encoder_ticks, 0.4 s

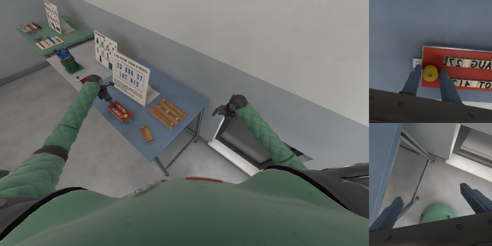R joints 0 39 -14 126 35 -92 44, 584 -309 107, 28 8 -96, -18 -98 -13, 110. L joints 32 39 -26 75 45 -93 136, 833 504 50, 0 0 -100, -81 -58 0, 34. Torso joints 914. Base. Camera 130 -6 798, 52 -5 -85, -10 -99 0
2044,2488,1884,3478,2441,996,2548,110,2414,2488,1748,2907,2564,984,3595,34,914,0,0,2048

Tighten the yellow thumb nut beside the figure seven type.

2044,2488,1884,3478,2441,997,2548,110,2404,2469,1783,2907,2532,967,3760,16,914,0,0,2048
